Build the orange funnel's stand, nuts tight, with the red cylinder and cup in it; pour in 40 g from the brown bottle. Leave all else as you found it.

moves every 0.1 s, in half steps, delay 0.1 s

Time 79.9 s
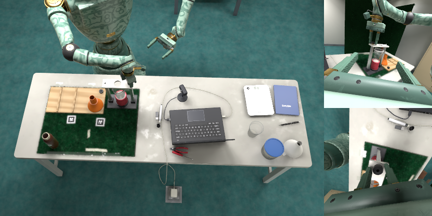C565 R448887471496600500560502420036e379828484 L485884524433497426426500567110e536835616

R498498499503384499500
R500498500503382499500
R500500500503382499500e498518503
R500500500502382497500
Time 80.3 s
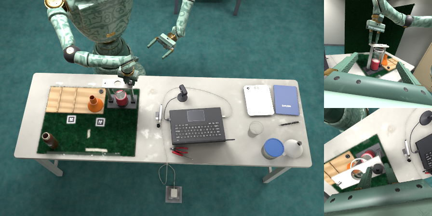C565 R448887471495600500600505497036e380833485 L485884524433497426426500567110e536835616

R499500502504384497500
R499498502503384499500
R500498500501382498500
R500498500501390498464
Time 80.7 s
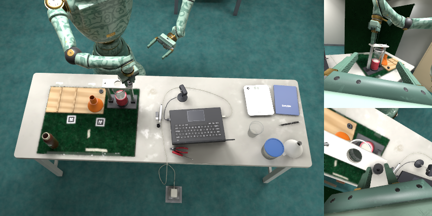C565 R448887471496600500565503576036e380838486 L485884524433497426426500567110e536835616

R500500500501432498500
R499500502
R497500501500498500500
hold
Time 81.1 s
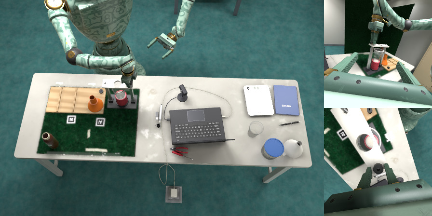C565 R448887471496600500529501596036e380839487 L485884524433497426426500567110e536835616

hold
hold
hold
R500500500499550502500
R499500502499600502500
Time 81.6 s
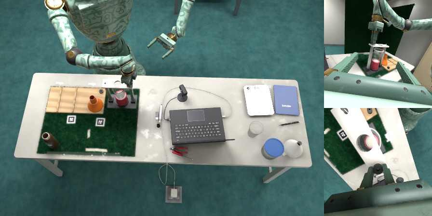C565 R448887471496600500543502590027e380838486 L485884524433497426426500567110e536835616

R499500502497616501500
R500500500496616503500
R500500500496618503500
R498500499496618503500
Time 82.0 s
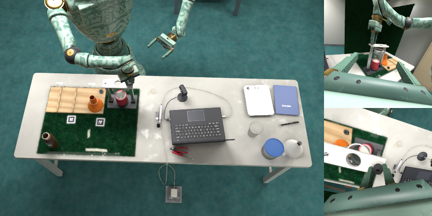C565 R448887471497600500597503523027e379834485 L485884524433497426426500567110e536835616

R497500501496616503500
R497500501497616505500
R497500501497618505500
R499502502497618505500
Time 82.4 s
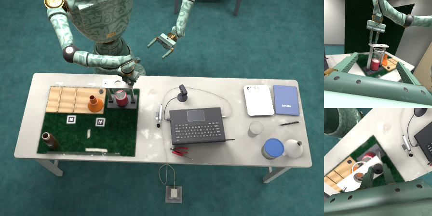C565 R448887471497600500579502439027e379829484 L485884524433497426426500567110e536835616

R497502501498618503500
R497502501498616503500e504468500
R499502502498616503500
R499502502498618503500
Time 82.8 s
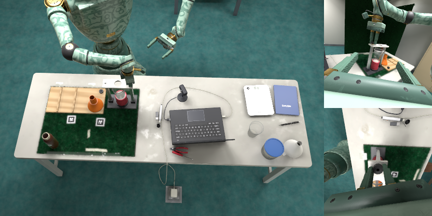C565 R448887471496600499501499400027e380822484 L485884524433497426426500567110e536835616

R499502502499618502500
R499502502497616501500
R499502502496616503500
R500502500496616503500
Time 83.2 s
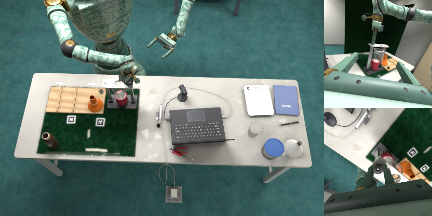C565 R448887471497600500423497437027e381817484 L485884524433497426426500567110e536835616

R498504499496618503500
R498504499495618504500e513468510
R497504501497616505500
R497504501497616505500
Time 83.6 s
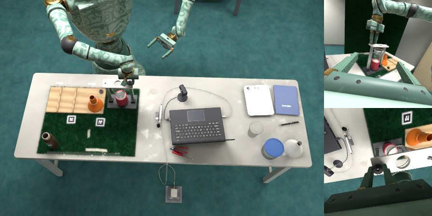C565 R448887471497600500401497510027e382812485 L485884524433497426426500567110e536835616

R497504501497616505500
R497504501497610505500
R496504503498568503500
hold
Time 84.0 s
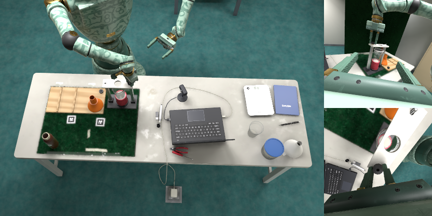C565 R448887471497600500442499581027e385806488 L485884524433497426426500567110e536835616

R497504501501502503500
hold
hold
R498504503501498503510
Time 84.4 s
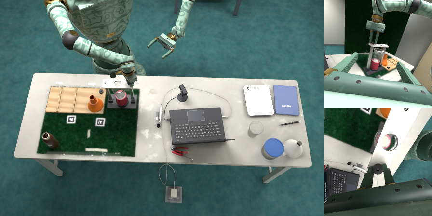C565 R448887471497600500443499582027e385806488 L485884524433497426426500567110e536835616

hold
hold
hold
R499498502500492500500
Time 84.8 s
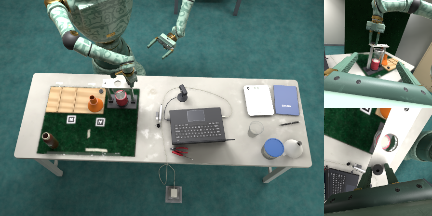C565 R448887471496600500443498582037e385806488 L485884524433497426426500567110e536835616

R500498500501450498500e497506496
R500498500503406499500
R500498500503386499500
R500498500504384497500
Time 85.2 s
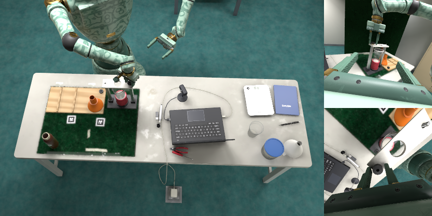C565 R448887471496600500407496536037e383810486 L485884524433497426426500567110e536836616

R499500502504382497500
R500500500503382499500
R500500500503382499500e495524497
R500498500503384499500
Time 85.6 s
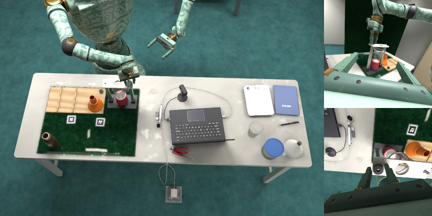C565 R448887471496600500414496449037e381816485 L485884524433497426426500567110e536835616

R500498500503384499500
R499500502503384499500
R497500501504384497500
R498500499504382497500
